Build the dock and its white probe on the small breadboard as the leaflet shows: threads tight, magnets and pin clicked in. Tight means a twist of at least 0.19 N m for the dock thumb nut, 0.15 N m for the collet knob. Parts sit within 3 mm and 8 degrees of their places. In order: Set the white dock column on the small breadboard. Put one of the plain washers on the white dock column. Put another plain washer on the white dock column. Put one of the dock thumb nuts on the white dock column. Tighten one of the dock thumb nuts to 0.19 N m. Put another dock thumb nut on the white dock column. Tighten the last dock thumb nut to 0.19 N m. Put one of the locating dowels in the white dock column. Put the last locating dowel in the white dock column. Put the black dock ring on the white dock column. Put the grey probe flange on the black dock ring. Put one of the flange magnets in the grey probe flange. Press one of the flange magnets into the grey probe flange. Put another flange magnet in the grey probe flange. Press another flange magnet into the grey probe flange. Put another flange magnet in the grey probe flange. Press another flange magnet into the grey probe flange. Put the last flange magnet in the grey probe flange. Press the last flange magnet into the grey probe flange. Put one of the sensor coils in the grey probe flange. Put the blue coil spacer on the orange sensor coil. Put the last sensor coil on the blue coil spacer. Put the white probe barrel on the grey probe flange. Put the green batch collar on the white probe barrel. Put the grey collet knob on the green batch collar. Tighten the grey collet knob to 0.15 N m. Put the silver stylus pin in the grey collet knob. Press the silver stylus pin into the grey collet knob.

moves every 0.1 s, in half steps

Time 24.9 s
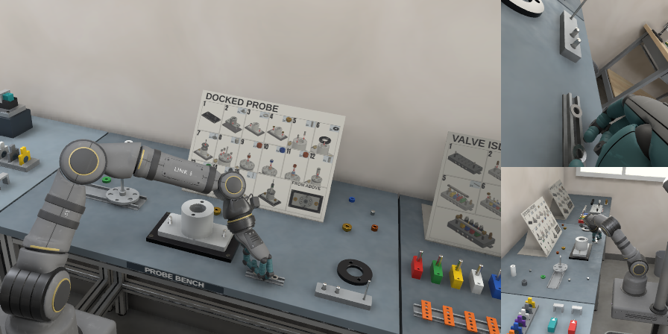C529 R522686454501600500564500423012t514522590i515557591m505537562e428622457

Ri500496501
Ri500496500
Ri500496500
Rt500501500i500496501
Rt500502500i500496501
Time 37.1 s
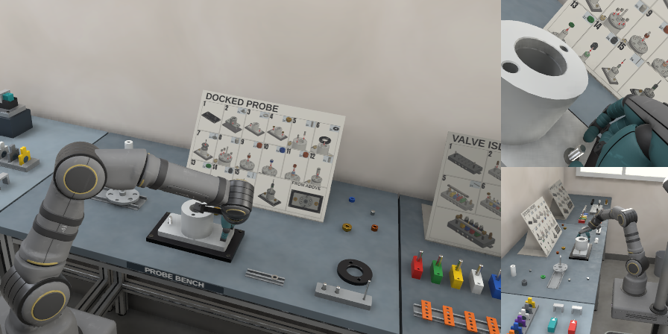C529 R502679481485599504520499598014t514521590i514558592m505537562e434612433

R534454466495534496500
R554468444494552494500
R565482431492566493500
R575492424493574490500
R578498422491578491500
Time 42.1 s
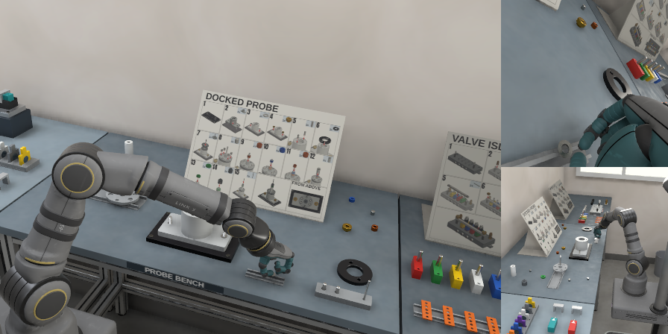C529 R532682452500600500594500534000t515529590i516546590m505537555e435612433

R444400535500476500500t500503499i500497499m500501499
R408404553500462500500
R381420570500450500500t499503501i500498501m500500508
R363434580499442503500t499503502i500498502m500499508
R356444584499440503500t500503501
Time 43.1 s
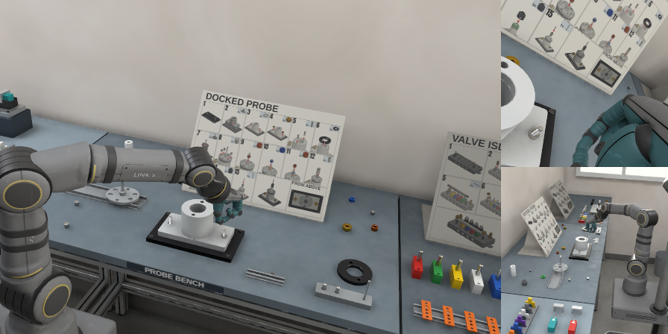C529 R502661470500600500571500571000t514533590i516542592m505536561e417607413

R499500503500498500500
Rm500500498
Rm500500498
hold
R508504498497508499500t501501499i500500499
R520510494495520498500t500495501i499507500m500500502
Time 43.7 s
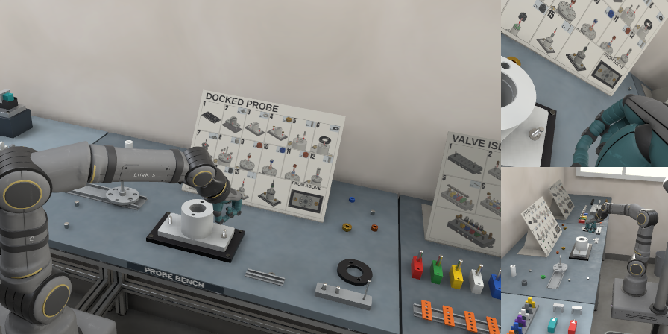C529 R502662470500600500571500571000t514533590i517542591m505537557e417607413

R537520489487538498500t500490500i499513500m500500504
R555528484482554496500t499488501i498514500m500500505
R569536481476568493500m500500503
R577540479475576491500t500496500
R581542477472580490500
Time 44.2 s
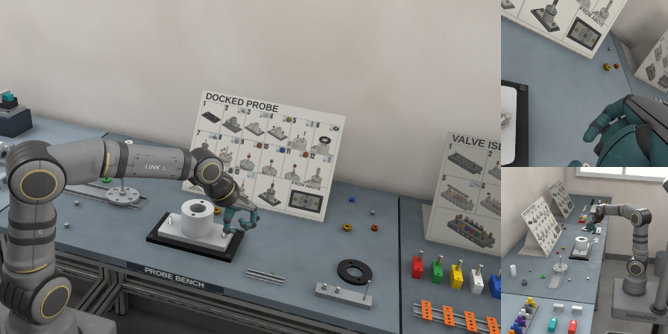C529 R512667466500599488590505543013t514521591i514558591m505536562e421607422

R584542475472582490500
R582544475472582490500
R580544475472578490500
R570544478475568491500
R559540482480556492500
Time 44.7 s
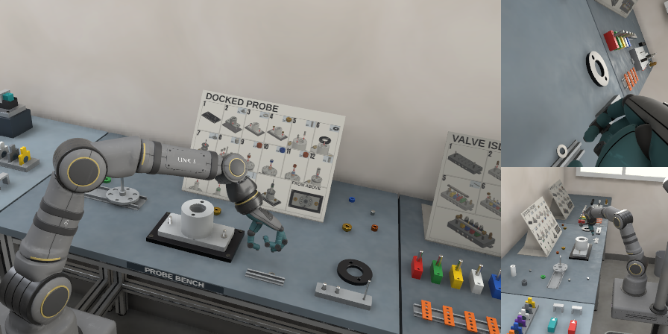C529 R527675460494596471599503490013t514521591i514558591m505536562e433615442

R539532488486538494500
R521520493
hold
hold
hold
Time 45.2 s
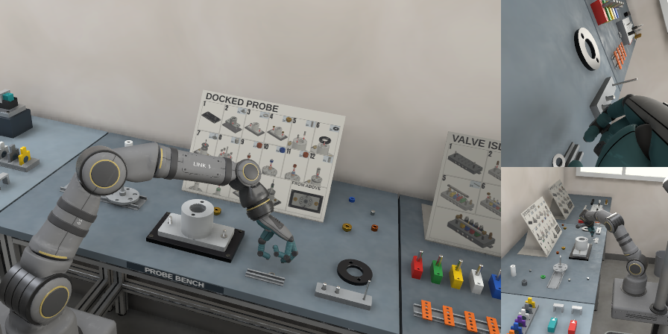C529 R532679459491594467596500474013t514521591i514558591m505536562e439621449

R500502500
R499514494
R497528490
R497538486
R495540487
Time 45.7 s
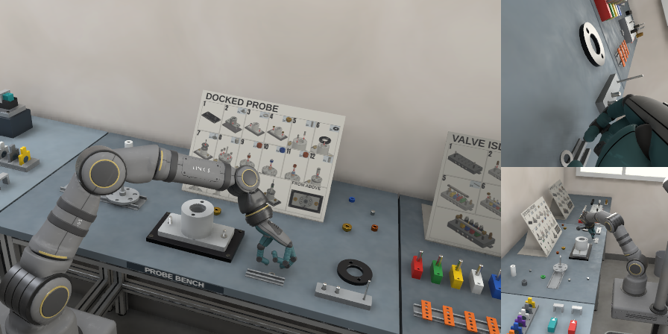C529 R532683457491594467597500474013t514521591i514558591m505536562e439621449

R496534488
R498524492
R499516494
hold
hold
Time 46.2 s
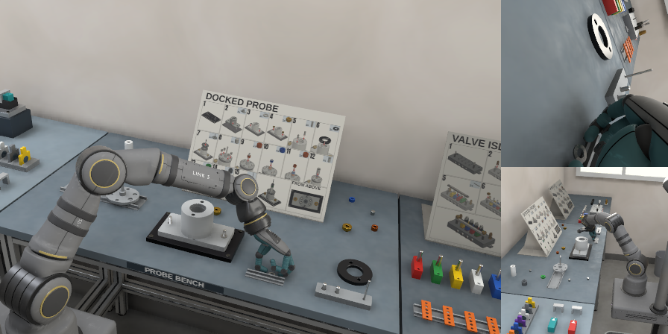C529 R531687456491594467597500474013t514521591i514558591m505536562e438621449

hold
Rt500503500i500498500
R500500500t500505500i500496500
Ri500496500
R500500500i500496501
Ri500496501
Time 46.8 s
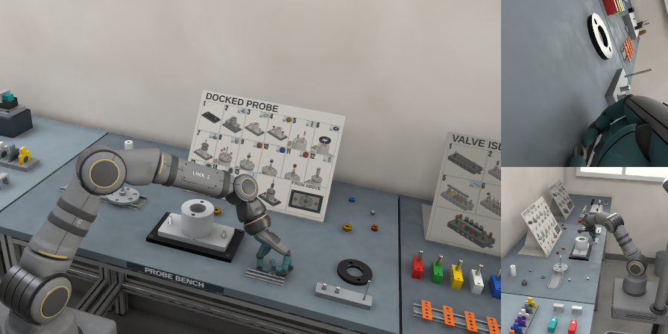C529 R531687456491594467597500474007t514526591i515554591m505536562e438621449

Rt500501500i500495500
Rt500502500i500495500
Rt500502500i500495500
Rt500499500i500499500
Rt501501498i501497498m500500499
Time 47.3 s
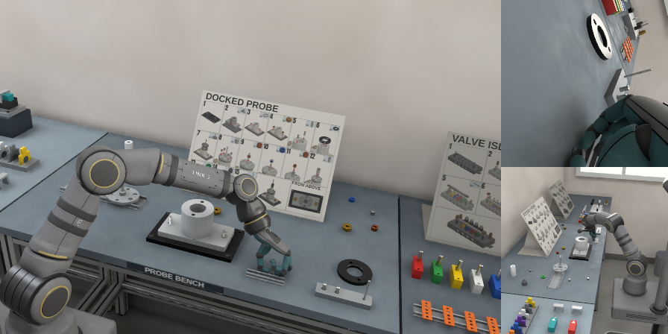C529 R531687456491594467597500474004t514527591i515550592m505536562e438621449

Rt501502498m500500497
Rt501504498i501496498
R500500500m500500497
Ri500496499m500500497
Rt500503499i500497499
Ri500498499m500500498
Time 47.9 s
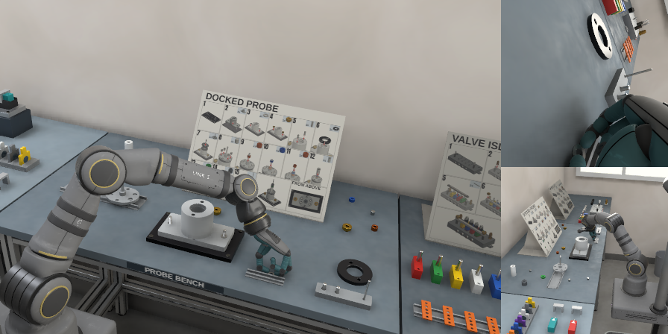C529 R531687456491594467597500474004t515526590i515549591m506537557e438621449

hold
hold
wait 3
R499500498
hold
hold
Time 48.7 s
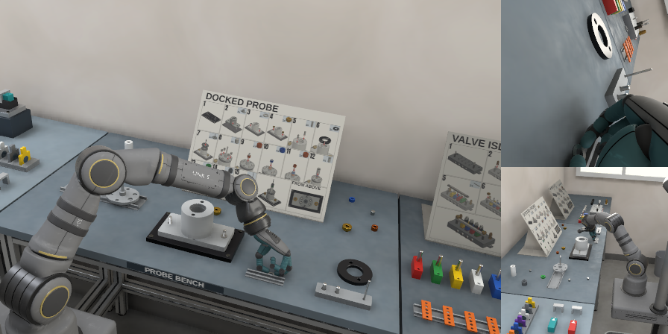C529 R531687456491594467597500474004t515526590i515549591m506536556e438621449

hold
R501494502
R502486504
R504480507
R503474510
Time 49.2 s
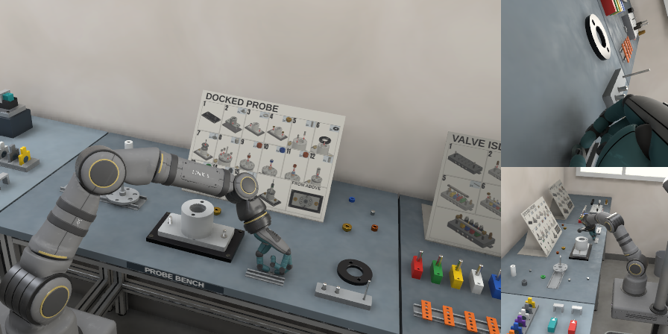C529 R531686456491594467597500474004t515526590i515549591m506536556e438621449

R503472510
R503472510
R502480508
hold
hold
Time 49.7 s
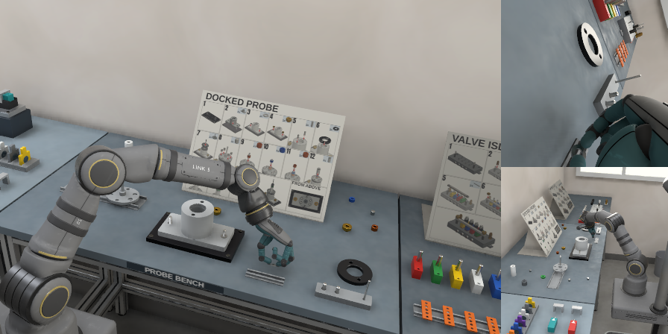C529 R532682457491594467597500474004t515526590i515550591m506536556e438621449

hold
hold
R484478504503492501500
R466458509505482502500
R439440512510460506500
R416434517514440509500
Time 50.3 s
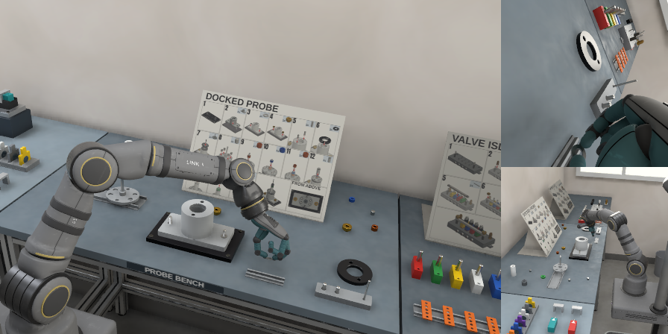C529 R529678458493594468598500479004t515526590i515550591m506536556e434617445

R401436519516424509500
R393440521517416511500
R390444523517412511500i500497499m500500501
R386448525517412511500
R381452527518412513500t500504499m500501499
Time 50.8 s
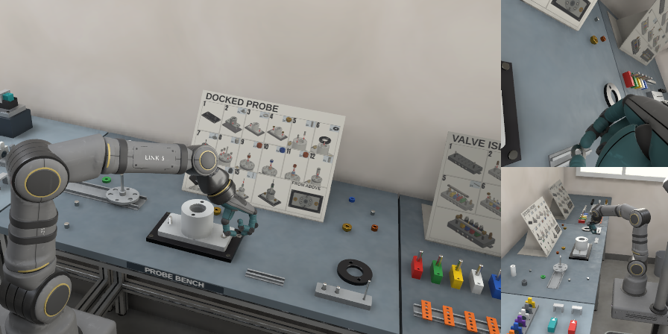C529 R508665463502597478593506535004t515526590i515549592m506536557e419607419

R377458529518414513500i501496499
R372466532518416513500i501496498m500501498
R370474533517418511500i501495498
R369484538517422511500m500500499e500530398
R370494545516426512500
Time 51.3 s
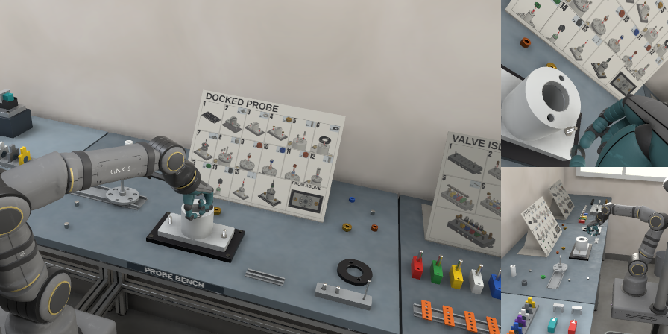C529 R484659470504600491560504580004t514526591i515549592m506538555e412610397

R382510559513432511500
R399526574512440510500
R438544588508458507500
R472560592
R496568577
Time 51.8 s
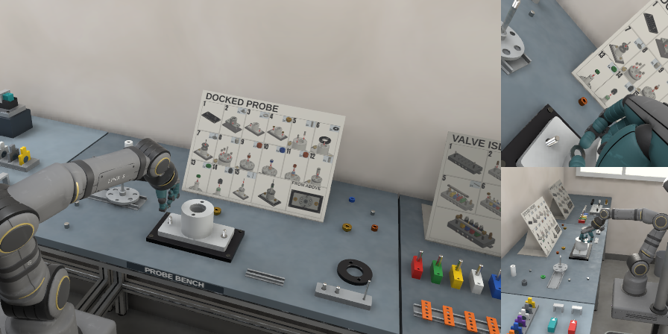C529 R466664484501600499528500596004t514526591i515549592m506537555e418611393

R505568552
R505550527
hold
Ri501497498
Rt500503499i500498499m500500501
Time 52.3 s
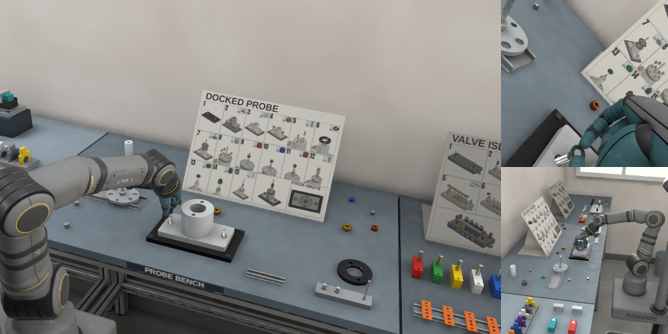C529 R467673490500600500527500596004t514526591i516549592m506537555e421609400

Rt501503499m500500502
R501500502
hold
hold
R502500504
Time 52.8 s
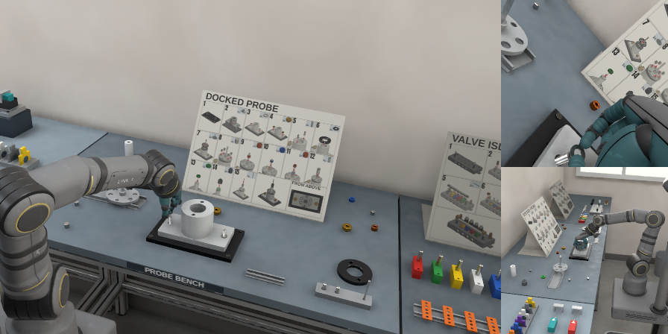C529 R467673490500600500527500596004t515526591i515549592m506537556e421609400

hold
hold
hold
hold
R502510504497500504500
R504518507495500507500
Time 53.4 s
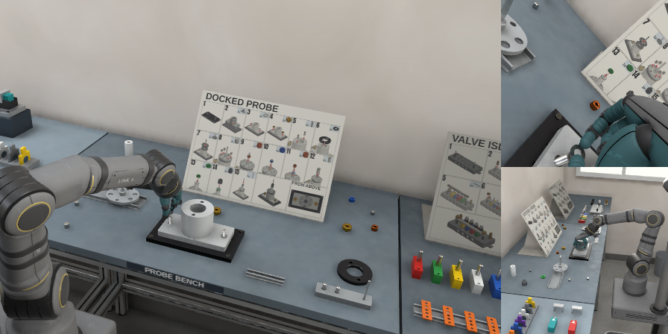C529 R467673490500600500527500596004t515526591i515549592m506537556e421609401

R504524507
R503524505496500505500
hold
hold
hold
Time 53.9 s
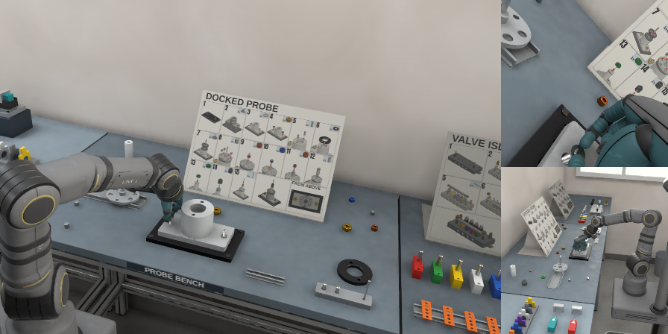C529 R467677491497600497527504596004t515526591i515549592m506537556e421608405

hold
R501510502
R501520502
R501524502
R501524502
hold
